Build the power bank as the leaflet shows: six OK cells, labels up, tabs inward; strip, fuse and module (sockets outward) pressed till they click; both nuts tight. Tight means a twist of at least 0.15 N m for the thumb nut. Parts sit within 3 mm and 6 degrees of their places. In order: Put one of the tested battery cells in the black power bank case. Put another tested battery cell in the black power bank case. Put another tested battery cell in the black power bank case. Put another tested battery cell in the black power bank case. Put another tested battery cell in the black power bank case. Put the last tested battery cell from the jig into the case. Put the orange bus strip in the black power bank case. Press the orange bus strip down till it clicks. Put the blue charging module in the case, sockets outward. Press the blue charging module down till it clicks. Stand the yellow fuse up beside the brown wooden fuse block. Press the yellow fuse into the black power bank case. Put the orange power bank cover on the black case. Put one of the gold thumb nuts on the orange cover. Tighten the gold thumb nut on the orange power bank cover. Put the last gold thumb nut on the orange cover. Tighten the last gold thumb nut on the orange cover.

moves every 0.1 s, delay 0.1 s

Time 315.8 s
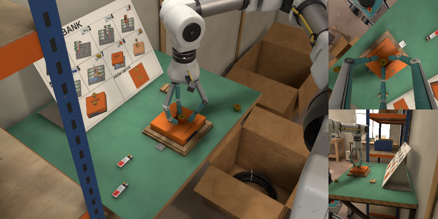C541 R513668432500600500405500531036t500476699i521512699m479512699e591593474

hold
hold
Rt500505500i495497500m505498500
Rt500511500i490495500m509495500
Rt500511500i490494500m510494500
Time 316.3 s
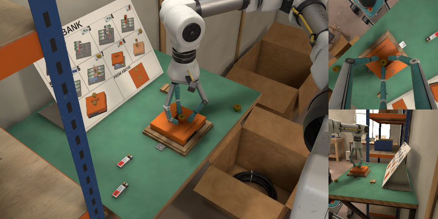C541 R513668432500600500404500529033t500477699i520512699m480512699e591593474

Rt500503499i496498499m504498499
Rt500505497i493496496m507495496
Rt500510496i488493494m513492494
R500499499501504500500m512493495
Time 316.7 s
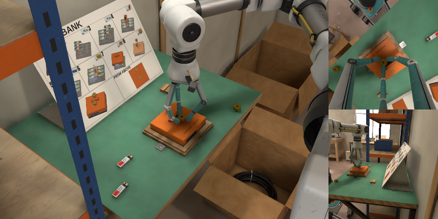C541 R513668432500600500404500530020t500483699i514508699m486508699e591593474

R500499499501510500500t500509497
R500499499501517500500
R500500499500523500500
R500499499500531500500e503499500
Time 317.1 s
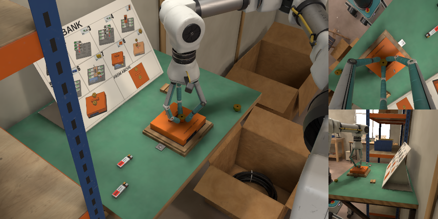C541 R513668432500600500408500540019t500484699i514507699m487509699e591593474

R500499499500542501500t500505499i492498498m505494498
R500499499500550500500i492499498
R501500499500555500500e504499500
R501500499500557500500t500506498
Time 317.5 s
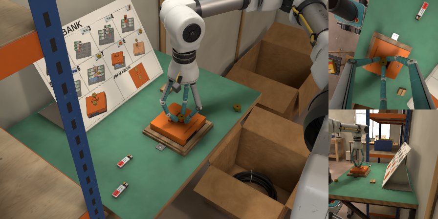C541 R513668432500600500429500571020t500483699i514507699m486509699e591592474

R501499499500558500500
R501499499500559500500t500507498i490498497m507493497e504499500
R500499499500559500500t500508497i489497496m509492496
R500500498501559500500t500505499i492499498m506494498
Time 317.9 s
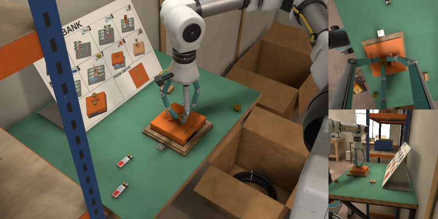C541 R513668432500600500492500600020t500484699i514507699m486508699e591592474

R500500498501559500500e502497500
R500499498500558500500
R500499498500558500500t500506498i492497497m507493497
R500499499500558500500t500507498i490496497m509492497
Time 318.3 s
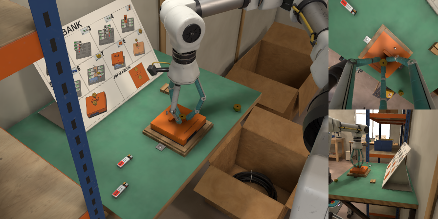C541 R513668432500600500553500585020t500484699i514508699m485509699e591590473

R500500499500559500500m510492496e503498500
R501499498500559500500
R501499498500559500500
R501499498500558500500t500508497i488495496m511491495
